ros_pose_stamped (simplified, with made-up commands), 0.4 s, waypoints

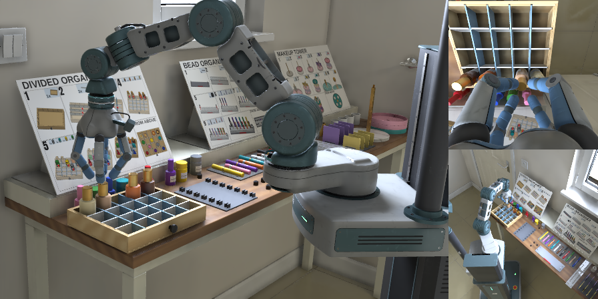R 620 -117 126, 0 0 -100, 100 -2 0, 32, tips 0 -25 157, 26 0 158, 0 26 157, -26 0 158. Base. Camera 512 1222 589, -13 -95 -29, -99 12 5
pose: {position: {x: 0.6198, y: -0.1170, z: 0.1257}, orientation: {x: 0.712, y: 0.702, z: 0.001, w: 0.001}}
gripper: {position: 0.0320}
thumb: {thumb_x: 0.0000, thumb_y: -0.0253, thumb_z: 0.1571}
index: {index_x: 0.0256, index_y: 0.0000, index_z: 0.1579}
middle: {middle_x: 0.0000, middle_y: 0.0257, middle_z: 0.1573}
ring: {ring_x: -0.0255, ring_y: 0.0000, ring_z: 0.1577}
base: {forward: 0.0000, left: 0.0000, turn_left: 0.000}

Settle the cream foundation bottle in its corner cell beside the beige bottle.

pose: {position: {x: 0.6483, y: -0.0891, z: 0.1339}, orientation: {x: 0.712, y: 0.702, z: -0.001, w: 0.001}}
gripper: {position: 0.0323}
thumb: {thumb_x: 0.0000, thumb_y: -0.0251, thumb_z: 0.1571}
index: {index_x: 0.0255, index_y: 0.0000, index_z: 0.1580}
middle: {middle_x: 0.0000, middle_y: 0.0258, middle_z: 0.1573}
ring: {ring_x: -0.0253, ring_y: 0.0000, ring_z: 0.1576}
base: {forward: -0.0001, left: 0.0000, turn_left: 0.001}
